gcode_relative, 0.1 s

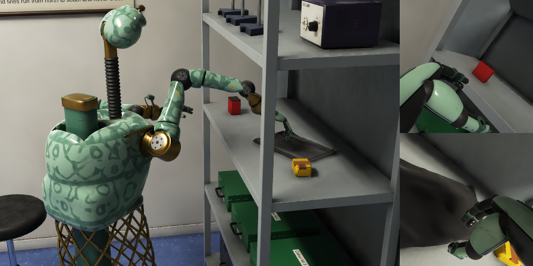R 407 -399 54, 5 -1 -100, 46 -89 3, 39, tips 13 14 104, 17 65 105, 4 65 105. L 499 53 36, 29 -94 -17, -96 -29 0, 69, tips 12 2 105, 17 -80 106, 3 -80 105. Camera -1054 -1148 665, 76 55 -34, 59 -81 -1

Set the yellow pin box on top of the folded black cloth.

T1 G91 G1 X-12.2 Y-15.5 Z3.5 A0.1 B-0.1 C0.5 S47.0
T1 M100 (thumb) 0.0 1.9 0.0
T1 M100 (index) 0.0 -1.7 0.0
T1 M100 (middle) 0.0 -2.0 0.0
T2 G91 G1 X-0.3 Y-0.4 Z0.2 A0.0 B0.0 C0.0 S69.6
